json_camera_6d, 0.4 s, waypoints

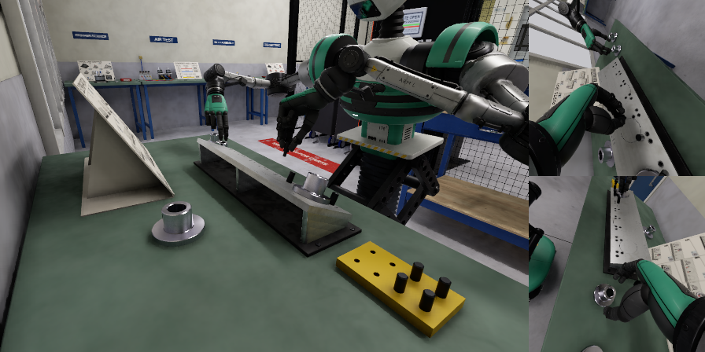R -147 -148 979, 0 92 39, 18 38 -91, 58, tips 15 10 124, 24 83 126, 7 83 125, -10 40 66, -22 39 59. L 60 -76 658, -35 93 13, 60 33 -73, 5, tips 15 -37 125, 24 -56 125, 6 -59 126, -10 -42 58, -22 -41 53. Base. Camera 307, 1 -92 -38
{"right": {"position": [-0.147, -0.148, 0.979], "rotation": [0.983, -0.069, 0.170, 0.183, 0.383, -0.905], "gripper": 0.058, "thumb": [0.015, 0.010, 0.124], "index": [0.024, 0.083, 0.126], "middle": [0.007, 0.083, 0.125], "ring": [-0.010, 0.040, 0.066], "little": [-0.022, 0.039, 0.059]}, "left": {"position": [0.060, -0.076, 0.658], "rotation": [0.721, 0.183, 0.669, 0.596, 0.329, -0.733], "gripper": 0.005, "thumb": [0.015, -0.037, 0.125], "index": [0.024, -0.056, 0.125], "middle": [0.006, -0.059, 0.126], "ring": [-0.010, -0.042, 0.058], "little": [-0.022, -0.041, 0.053]}, "base": [0.000, 0.000, 0.000]}

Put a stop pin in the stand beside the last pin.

{"right": {"position": [-0.146, -0.148, 0.978], "rotation": [0.983, -0.069, 0.170, 0.183, 0.383, -0.906], "gripper": 0.059, "thumb": [0.016, 0.010, 0.124], "index": [0.024, 0.082, 0.126], "middle": [0.007, 0.084, 0.125], "ring": [-0.010, 0.040, 0.065], "little": [-0.021, 0.039, 0.059]}, "left": {"position": [0.038, -0.048, 0.677], "rotation": [0.723, 0.203, 0.660, 0.583, 0.333, -0.741], "gripper": 0.000, "thumb": [0.015, -0.045, 0.123], "index": [0.023, -0.053, 0.124], "middle": [0.006, -0.053, 0.124], "ring": [-0.010, -0.042, 0.058], "little": [-0.022, -0.041, 0.052]}, "base": [0.000, 0.000, 0.000]}
